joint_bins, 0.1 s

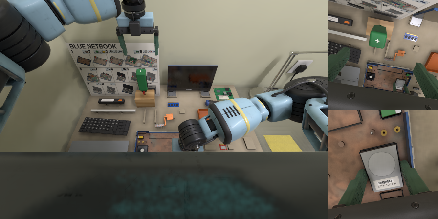R joints 88 25 -115 122 -118 72 -76, 276 -84 845, 0 0 -100, 0 -100 0, 58. L joints 112 11 -89 56 -83 98 -134, 579 90 1143, 0 0 -100, 0 -100 0, 110. Torso joints 502. Base. Head 0 54. Camera 107 0 1417, 58 0 -81, 0 -100 0

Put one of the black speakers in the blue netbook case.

131 129 130 131 131 130 128 134 128 128 128 128 128 128 128 255 128 128 128 128 128 128
